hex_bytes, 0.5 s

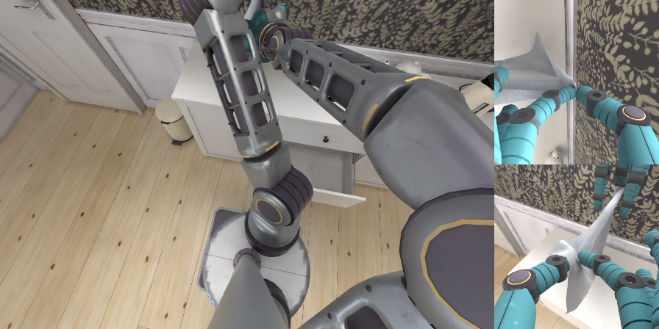R 1 461 687, -27 44 86, 95 0 30, 0, tips 0 -13 233, 37 124 232, 0 13 235, -37 124 232. L 57 422 997, 7 93 37, 17 -38 91, 0, tips 0 13 232, 37 -124 232, 0 -14 236, -37 -124 232. Camera 1739, 0 93 37, 100 0 0

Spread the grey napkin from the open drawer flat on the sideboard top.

7F38137FB7FF800800FFF8008008008008008008008008008008008007DA804804800800801FFA800800800800800800800800800800800800
